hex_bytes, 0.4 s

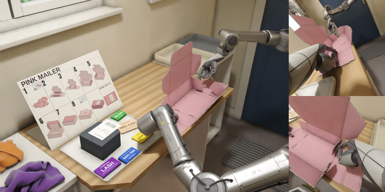R 353 716 1317, 10 87 -49, -83 34 45, 0, tips 27 86 102, 30 117 131, 5 43 70, -11 41 63. L 111 808 1028, 17 92 35, -40 39 -83, 0, tips 27 -85 102, 31 -118 131, 5 -43 69, -10 -40 63. Base. Camera 1591, 0 52 85, 100 0 0

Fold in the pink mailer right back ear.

90088986368B5FA8B0FFF80080080081080C7FF800800800800800800800800800800800800FFF800800800800800800800800800800800800800800800
